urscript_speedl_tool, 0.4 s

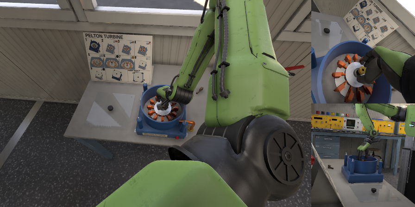R 37 571 365, 3 100 -2, -41 3 91, 39, tips 15 19 124, 24 74 125, 6 74 126, -10 41 65. Base. Head -37 57. Camera 707, 0 84 54, 100 0 0

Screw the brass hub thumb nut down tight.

speedl(in_tool([0.000, 0.000, -0.004, 0.10, 0.01, -0.48]), a=5)
rq_move(150)
set_thumb([0.000, 0.000, 0.000])
set_index([0.000, 0.000, 0.000])
set_middle([0.000, 0.003, 0.000])
set_ring([0.000, 0.000, 0.000])
set_base([0.000, 0.000, 0.000])
set_head([0.00, 0.00])
